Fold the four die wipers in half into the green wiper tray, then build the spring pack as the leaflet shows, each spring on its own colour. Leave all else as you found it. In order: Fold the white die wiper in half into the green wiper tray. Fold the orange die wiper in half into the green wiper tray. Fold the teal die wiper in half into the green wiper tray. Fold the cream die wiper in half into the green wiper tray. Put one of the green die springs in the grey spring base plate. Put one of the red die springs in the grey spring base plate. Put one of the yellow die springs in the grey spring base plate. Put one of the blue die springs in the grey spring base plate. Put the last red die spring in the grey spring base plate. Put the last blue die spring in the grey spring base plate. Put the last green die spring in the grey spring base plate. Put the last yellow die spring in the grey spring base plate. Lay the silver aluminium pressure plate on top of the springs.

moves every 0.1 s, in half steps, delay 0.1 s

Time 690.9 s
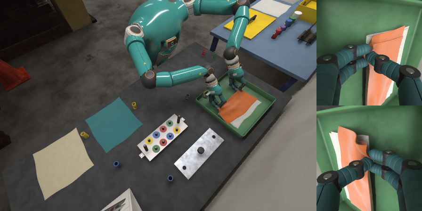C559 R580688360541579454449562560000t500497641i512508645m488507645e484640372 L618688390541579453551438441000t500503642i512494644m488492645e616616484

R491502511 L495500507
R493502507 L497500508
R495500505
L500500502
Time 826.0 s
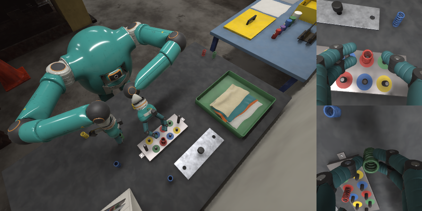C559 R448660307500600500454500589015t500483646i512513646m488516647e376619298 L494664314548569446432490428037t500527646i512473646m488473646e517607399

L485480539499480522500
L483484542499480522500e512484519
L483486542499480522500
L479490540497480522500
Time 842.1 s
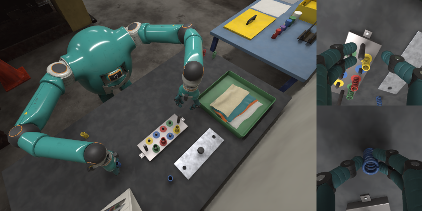C559 R441685280500600500450500587015t500483645i512513646m488517647e368628297 L530656348501600500590499457036t500527646i512474647m488473647e534611422

L544492586500486502500
L543496580502484500500
L541498579502484500500
R500498500 L543498582502484500500t500504500i500496500m500497500
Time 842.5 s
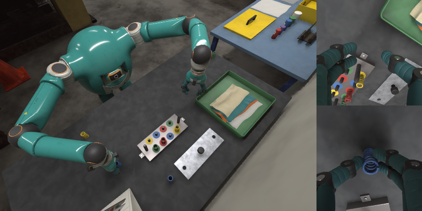C559 R441685280500600500450500587015t500483645i512513646m488517647e368628297 L540655366500600500595499468036t500527646i512474647m488473647e539610440

R500486500 L543498582500484500500t500507500i500493500m500494500
R500470500 L543500582500484500500m500494500e503494579
R502450502 L541500583502484500500e497492578
R507434507 L540500587502484500500
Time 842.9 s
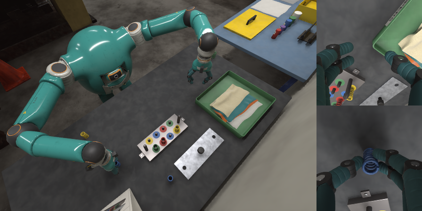C559 R441679280500600500450500586015t500483645i512513646m488517647e368625297 L549655385501600500598499479049t500533646i512468647m488468647e540609458

R517426512e520470502 L538498587500484500500
R530420518e534462504 L538494585500484500500
R537434524500498500500 L539500583502484502500
R545450529500496500500 L538502585502484500500
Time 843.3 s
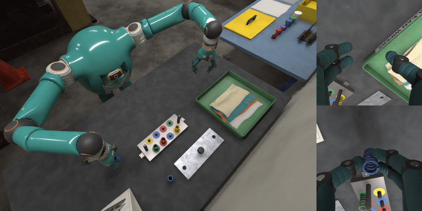C559 R448662285500600500449500586015t500483645i512513646m488517647e375618298 L559654406500600500600500493050t500534646i512467647m488467647e537609474

R556464537500496500500 L536500585500484500500
R569470544500494500500 L536498587500484500500
R573482547500494500500 L534500585500484500500
R575492545500494500500 L532502586500484500500
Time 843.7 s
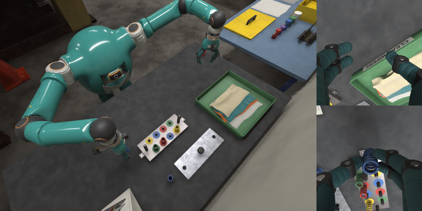C559 R463657294500600500445500584015t500483645i512513646m488517647e389616300 L566654425500600500600500505050t500534646i512467647m488467647e531608488

R574498541500494500500e570492520 L528502592500486500500
R574500539500494500500 L523502597502486500500
R574502539500494500500 L521502599502484500500
R576506537498494500500 L521502599500484500500
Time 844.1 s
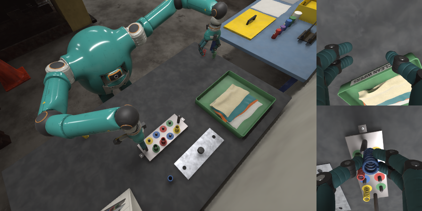C559 R477657302499600501442499581015t500483645i512513646m488517647e405615305 L571655443500600500599500515050t500534646i512467647m488467647e523607500

R578506535498494498500 L519504599500484500500e462502546
R576504535500494498500 L517506595500484500500
R580504538500494500500 L516506588500484498500
R578510537500494500500 L515508578502486500500
